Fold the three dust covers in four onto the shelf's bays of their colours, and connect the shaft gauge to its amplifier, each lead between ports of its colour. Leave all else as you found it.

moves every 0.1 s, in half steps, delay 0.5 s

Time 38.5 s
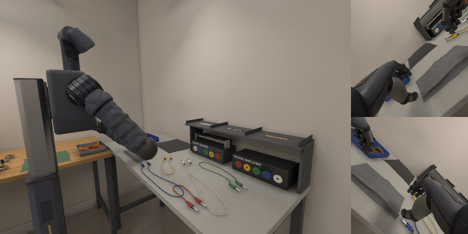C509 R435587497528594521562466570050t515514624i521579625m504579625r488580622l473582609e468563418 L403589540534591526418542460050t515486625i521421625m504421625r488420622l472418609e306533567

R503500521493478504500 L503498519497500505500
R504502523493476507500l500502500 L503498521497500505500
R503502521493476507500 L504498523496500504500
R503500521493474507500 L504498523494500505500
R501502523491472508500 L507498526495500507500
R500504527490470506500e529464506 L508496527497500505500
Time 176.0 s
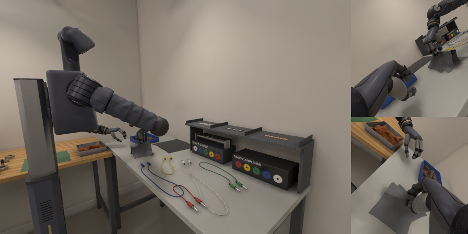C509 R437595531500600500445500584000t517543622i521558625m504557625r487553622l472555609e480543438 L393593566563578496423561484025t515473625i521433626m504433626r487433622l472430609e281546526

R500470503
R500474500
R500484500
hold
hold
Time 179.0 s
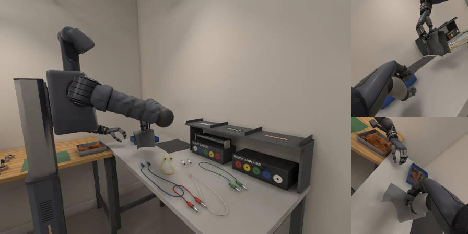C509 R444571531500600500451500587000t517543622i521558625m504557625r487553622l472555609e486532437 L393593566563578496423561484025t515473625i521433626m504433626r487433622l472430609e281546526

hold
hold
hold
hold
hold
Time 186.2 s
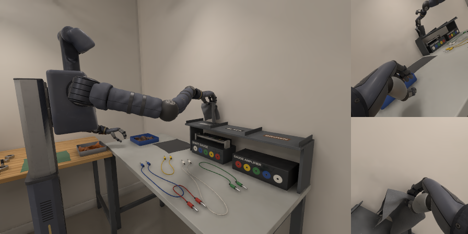C509 R559526531548579537563439548000t516543623i522558626m504557625r487553622l473554609e492522428 L393593566563578496423561484025t515473625i521433626m504433626r487433622l472430609e281546526

R500496500485500519500
R499496499486500518500
R499496499486500518500
R499496499486502518500
R497498500488500516500
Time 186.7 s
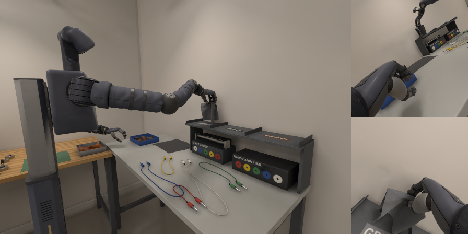C509 R558526530535590526572457555000t516543623i522558626m504557625r487553622l473554609e492515433 L393593566563578496423561484025t515473625i521433626m504433626r487433622l472430609e281546526

R499500501489500515500
R500500500491500514500
R499498501491500511500
R500498500494500508500
hold
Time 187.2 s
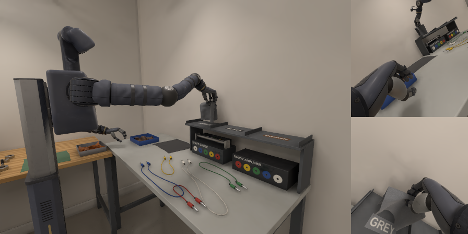C509 R557525530519597514577476559000t516543623i522558626m504557625r487553622l473554609e491507442 L393593566563578496423561484025t515473625i521433626m504433626r487433622l472430609e281546526

hold
hold
hold
hold
hold
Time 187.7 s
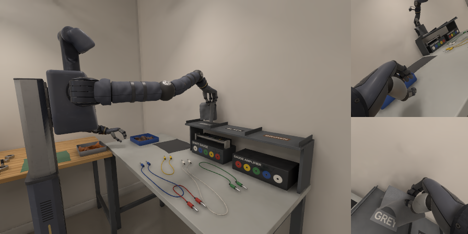C509 R557525530510599508579487560000t516543623i522558626m504557625r487553622l473554609e488502448 L393593566563578496423561484025t515473625i521433626m504433626r487433622l472430609e281546526

hold
hold
hold
hold
hold
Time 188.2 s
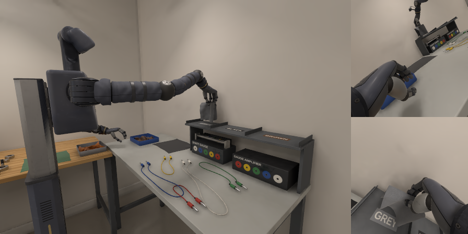C509 R557525530510599508579487560000t516543623i522558626m504557625r487553622l473554609e488502448 L393593566563578496423561484025t515473625i521433626m504433626r487433622l472430609e281546526

R499498499
R492498494500502500500
R487500488499502501500
R483502483497502503500e510506472
R481502482497504503500
R480502483498504504500
R480504483498504504500
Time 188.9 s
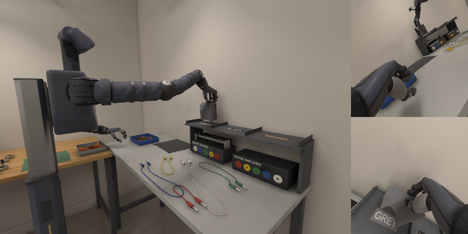C509 R556525529511599508579487560000t516543623i522558626m504557625r487553622l473554609e489503447 L393593566563578496423561484025t515473625i521433626m504433626r487433622l472430609e281546526

R478504482
R477504480497504503500
R476504479495504507500
R473506479495504507500
R473508479495504507500
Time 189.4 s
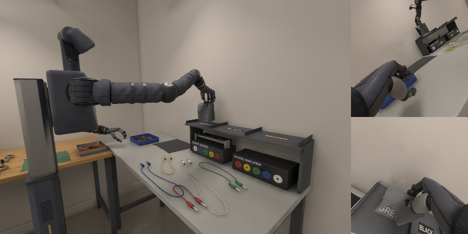C509 R551526525508599506581490557000t516543623i522558626m504557625r487553622l473554609e491505440 L393593566563578496423561484025t515473625i521433626m504433626r487433622l472430609e281546526

R474512480494504508500
R484514488495502510500
R496518498495502507500
R508526509
R515530514
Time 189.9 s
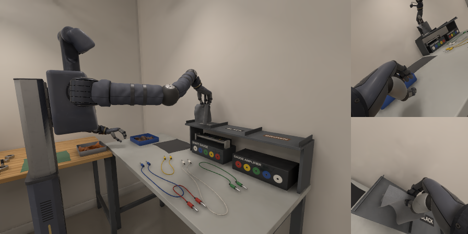C509 R544528519504600502584495554000t516543623i522558626m504557625r487553622l473554609e493508434 L393593566563578496423561484025t515473625i521433626m504433626r487433622l472430609e281546526

R520530514
R519526512
R519526512
R518526514
R518526514
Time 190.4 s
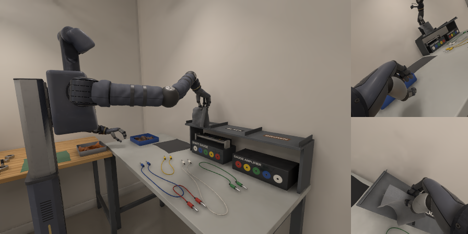C509 R544533519500600499585501553000t516543623i522558626m504557625r487553622l473554609e492510436 L393593566563578496423561484025t515473625i521433626m504433626r487433622l472430609e281546526

R516524515501500499500
R519524512
R519524512503500497500
R518522511
R513522512502500496500
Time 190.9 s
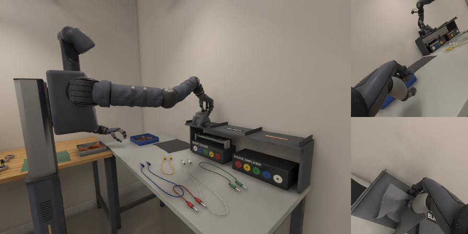C509 R549541522500600499585501553000t516543623i522558626m504557625r487553622l473554609e490511441 L393593566563578496423561484025t515473625i521433626m504433626r487433622l472430609e281546526

R513520512503500495500
R514522509503500495500
R512522508503500495500
R512520508503500495500
R511518506503500495500
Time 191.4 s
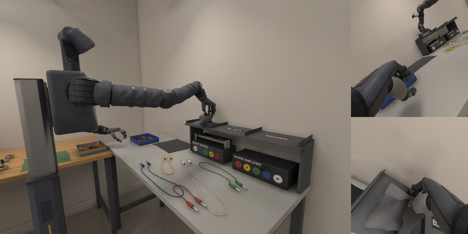C509 R553547526501600501585498553000t516543623i522558626m504557625r487553622l473554609e488512446 L393593566563578496423561484025t515473625i521433626m504433626r487433622l472430609e281546526

R508518506
R504512504501500499500
R500504503501500499500
hold
hold
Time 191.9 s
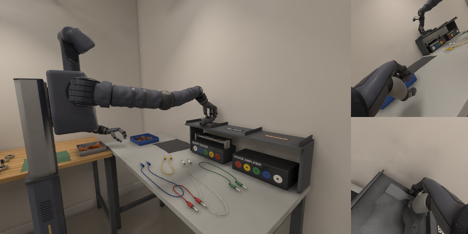C509 R557552528506600504584493553000t516543623i522558626m504557625r487553622l473554609e487514449 L393593566563578496423561484025t515473625i521433626m504433626r487433622l472430609e281546526

hold
hold
R495488497499500501500
R491478492498500504500
R487472488498500504500
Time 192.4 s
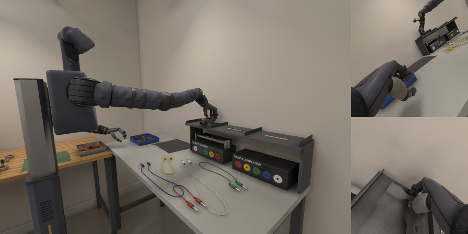C509 R557554529507600504584492553000t516543623i522558626m504557625r487553622l473554609e486515449 L393593566563578496423561484025t515473625i521433626m504433626r487433622l472430609e281546526

R485472484497500505500e511486479
R484470485497500505500
R481468488497500505500
R477468486497500505500
R475466484497500505500
R476466482
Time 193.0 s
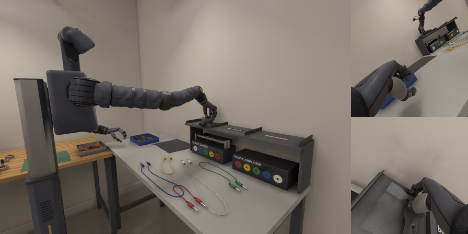C509 R555550527505600503584494553000t516543623i522558626m504557625r487553622l473554609e488513446 L393593566563578496423561484025t515473625i521433626m504433626r487433622l472430609e281546526

R473466481
R472466477499500501500
R470466476
R467466475
R466466477
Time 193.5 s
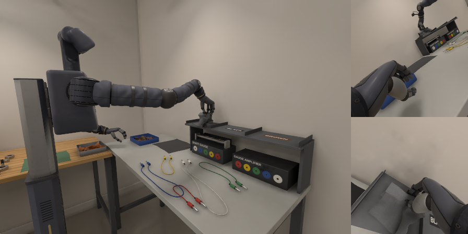C509 R549541523500600500585500553000t516543623i522558626m504557625r487553622l473554609e491511440 L393593566563578496423561484025t515473625i521433626m504433626r487433622l472430609e281546526

R465472475
R466478471
R468488470
R466494471e505504463
R459500469e505504461
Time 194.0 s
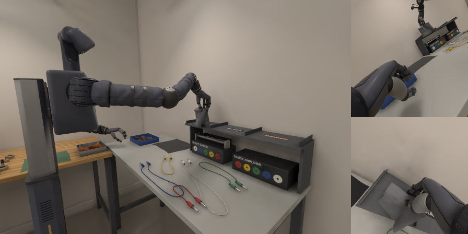C509 R541532517500600500585500553000t516543623i522558626m504557625r487553622l473554609e493510432 L393593566563578496423561484025t515473625i521433626m504433626r487433622l472430609e281546526

R457506466
R458512468
R463516471
R473518479
R481520485
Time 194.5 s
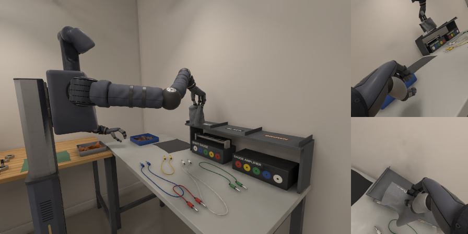C509 R532528510500600500585500553000t516543623i522558626m504557625r487553622l473554609e495511423 L393593566563578496423561484025t515473625i521433626m504433626r487433622l472430609e281546526

R488526489
R492534494
R495538497
R496538498
R499540499
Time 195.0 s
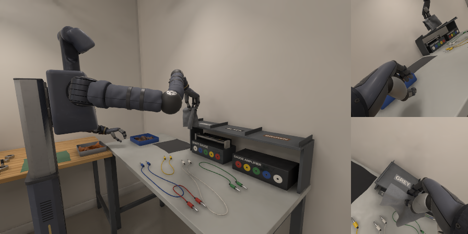C509 R522532502500600500585500553000t516543623i522558626m504557625r487553622l473554609e495515414 L393593566563578496423561484025t515473625i521433626m504433626r487433622l472430609e281546526

R499538499
R500524497
hold
R500500500
hold
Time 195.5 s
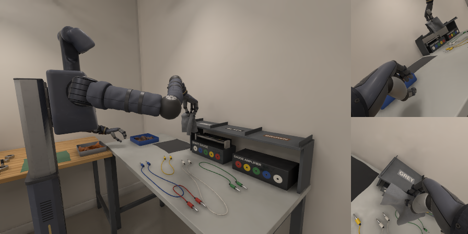C509 R520541501500600500585500553000t516543623i522558626m504557625r487553622l473554609e494520411 L393593566563578496423561484025t515473625i521433626m504433626r487433622l472430609e281546526

hold
hold
hold
hold
hold
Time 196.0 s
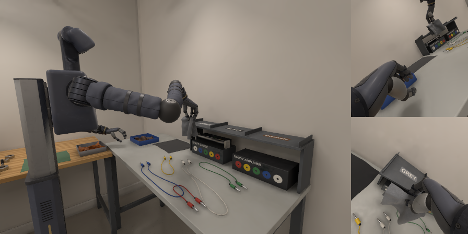C509 R520545501500600500585500553000t516543623i522558626m504557625r487553622l473554609e494522411 L393593566563578496423561484025t515473625i521433626m504433626r487433622l472430609e281546526

hold
hold
hold
hold
R500500500
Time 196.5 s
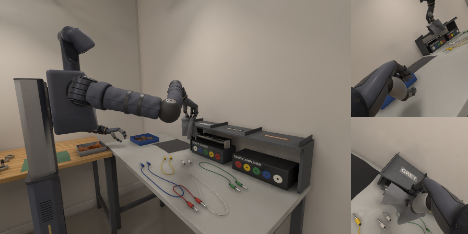C509 R520545501500600500585500553000t516543623i522558626m504557625r487553622l473554609e494522411 L393593566563578496423561484025t515473625i521433626m504433626r487433622l472430609e281546526

R507504505497500505500
R512508511494500508500
R516510512494500511500
R518512514492500512500
R519510512491500514500
R519510515491500514500
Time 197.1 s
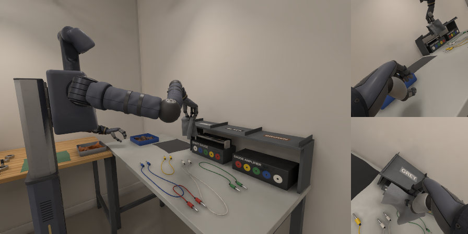C509 R520545501500600500585500553000t516543623i522558626m504557625r487553622l473554609e494522411 L393593566563578496423561484025t515473625i521433626m504433626r487433622l472430609e281546526

R523510517491500514500
R523510520491500514500
R522508518
R522508515500500503500
R523504514
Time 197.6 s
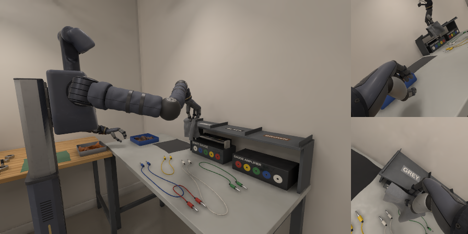C509 R525548504488599492584515553000t516543623i522558626m504557625r487553622l473554609e494520420 L393593566563578496423561484025t515473625i521433626m504433626r487433622l472430609e281546526

R523504514501500499500
R523504517502500496500
R526506517
R526504520
R527504519502500496500
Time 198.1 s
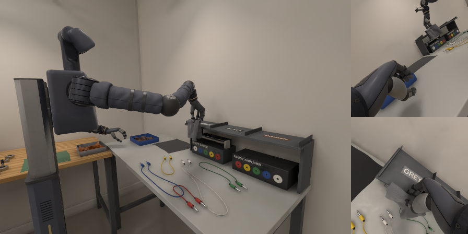C509 R530551508479597487582524552000t516543623i522558626m504557625r487553622l473554609e493518429 L393593566563578496423561483025t515473625i521433626m504433626r487433622l472430609e281546526

R526504520503500495500
R526504517503500495500
R524504518505500493500
R526502517506500492500e497492511
R526502517506500489500e498492510
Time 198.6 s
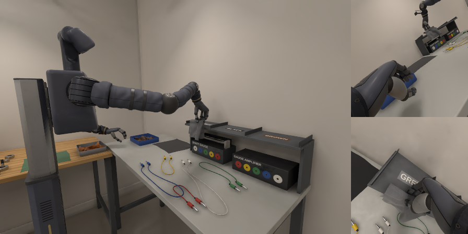C509 R537552513481597488582523552000t516543623i522558626m504557625r487553622l473554609e491516436 L393593566563578496423561484025t515473625i521433626m504433626r487433622l472430609e281546526

R526500517506500489500
R524500518506500492500
R524498521506500492500
R523500520506500489500
R522502518506500489500
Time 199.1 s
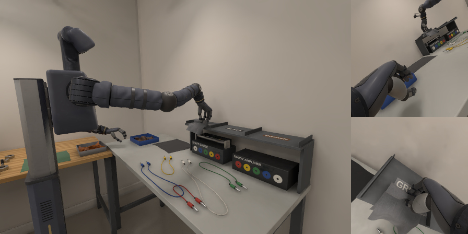C509 R544553518487599492583515553000t516543623i522558626m504557625r487553622l473554609e490514441 L393593566563578496423561484025t515473625i521433626m504433626r487433622l472430609e281546526

R519504515506502489500
R518504514506502489500
R518504514505500490500
R516504515506500492500
R515502514506500492500
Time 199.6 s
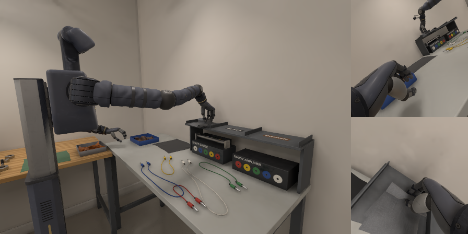C509 R551553524496600497584505554000t516543623i522558626m504557625r487553622l473554609e488513446 L393593566563578496423561484025t515473625i521433626m504433626r487433622l472430609e281546526

R513502512505500493500
R508502506503500495500
R503500503
hold
hold
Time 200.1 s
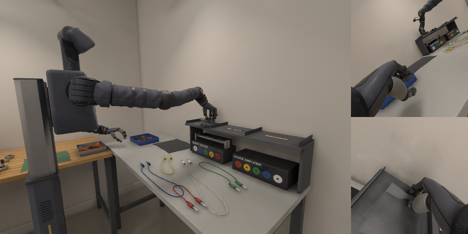C509 R556554528504600503585495553000t516543623i522558626m504557626r487553622l473554609e487513449 L393593566563578496423561484025t515473625i521433626m504433626r487433622l472430609e281546526

hold
R503500503501500499500
R507502507
R505502506500500497500
hold
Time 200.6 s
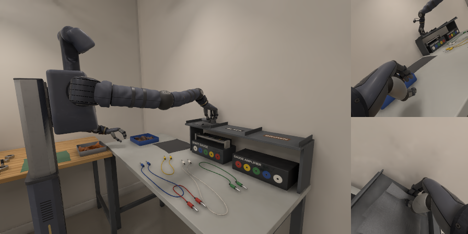C509 R558554529507600504584492553000t516543623i522558626m504557626r487553622l473554609e486513450 L393593566563578496423561484025t515473625i521433626m504433626r487433622l472430609e281546526

hold
hold
hold
Rt501511496i499491497m500496498r500501500l499501500
Rt500500499i499498498m500501499r500506500l499507500
Rt499489502i499505500m500506500r500511500l500508500
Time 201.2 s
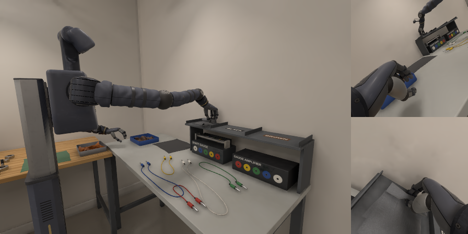C509 R559554531509600505584490553000t516543622i522558626m504557626r487553622l473554609e485513451 L393593566563578496423561484025t515473625i521433626m504433626r487433622l472430609e281546526

Rt499486502i500507500m500508500r501507499l500510500
Rt499486502i500508501r500508500l500508500
Rt500493500i500504500
Rt500498500i500501500r500503500
hold
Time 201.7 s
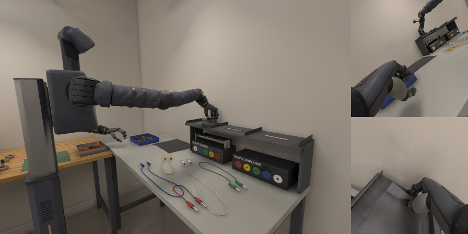C509 R559554530509600505584490553003t516541623i521558625m504559625r487558622l472560609e485513451 L393593566563578496423561484025t515473625i521433626m504433626r487433622l472430609e281546526

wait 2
R501486499501500499500
R503472500
R503462500503500497500
R499462501503498497500
R492460497503498495500
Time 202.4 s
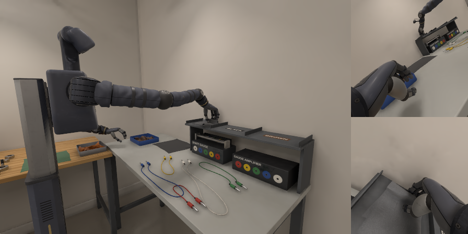C509 R559554530509600505584490553022t515528624i521565625m504566625r488566622l472568609e485513451 L393593566563578496423561484025t515473625i521433626m504433626r487433622l472430609e281546526

R482458492505498493500
R474460486505496493500
R467464484505496493500e522502446
R466470482503496495500e517502450
R464478481503496497500
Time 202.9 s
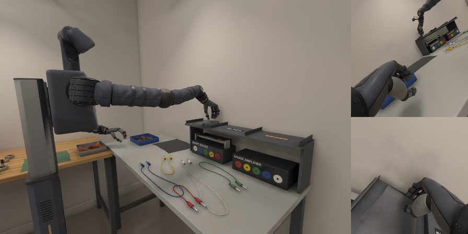C509 R559546531511599507584487553022t515528624i521565625m504566625r488566622l472568609e487511448 L393593566563578496423561484025t515473625i521433626m504433626r487433622l472430609e281546526

R463482482503496497500
R460484482
R460486482501498499500
R460486482501496499500
R457490482
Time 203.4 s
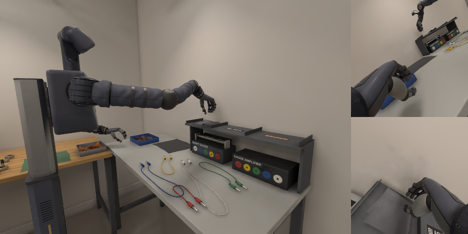C509 R552537527517598511581479555022t515528624i521565625m504566625r488566622l472568609e492513435 L393593566563578496423561484025t515473625i521433626m504433626r487433622l472430609e281546526

R457494482500498500500
R457496485501498499500
R460496488501498499500
R462498488501498499500e503500479
R468498488
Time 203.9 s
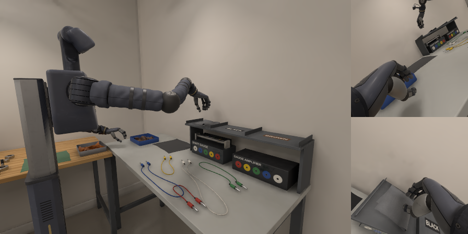C509 R541533522519597514579476557022t515528624i521565625m504566625r488566622l472568609e494515425 L393593566563578496423561484025t515473625i521433626m504433626r487433622l472430609e281546526

R479500492500498500500
hold
hold
hold
hold
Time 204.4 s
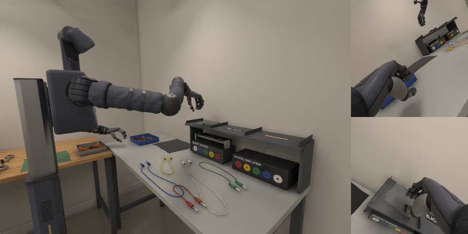C509 R530532519521597516577474558022t515528624i521565625m504566625r488566622l472568609e494516419 L393593566563578496423561484025t515473625i521433626m504433626r487433622l472430609e281546526

hold
Le498484518
Le494468535
Le493464541
Le496466538
